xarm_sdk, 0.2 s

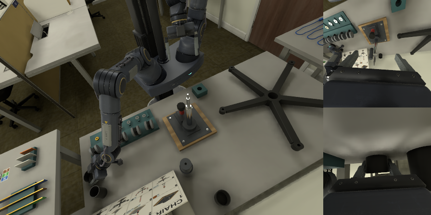R 332 -741 697, -16 -77 -62, 98 -21 0, 59. L 282 -70 1014, 43 -29 -85, 55 83 0, 110. Base. Camera 737 -421 1426, -56 22 -80, 57 80 -18
right.set_servo_cartesian([332.2, -741.0, 697.1, -179.8, 52.0, 78.3])
right.set_gripper_position(453)
left.set_servo_cartesian([281.8, -69.7, 1013.6, -179.7, 31.6, 146.5])
left.set_gripper_position(848)
base.move(0.0, 0.0, 0.0)

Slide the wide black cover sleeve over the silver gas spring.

right.set_servo_cartesian([332.0, -741.4, 696.8, -179.8, 52.0, 78.3])
right.set_gripper_position(438)
left.set_gripper_position(846)
base.move(0.1, 0.0, 0.0)
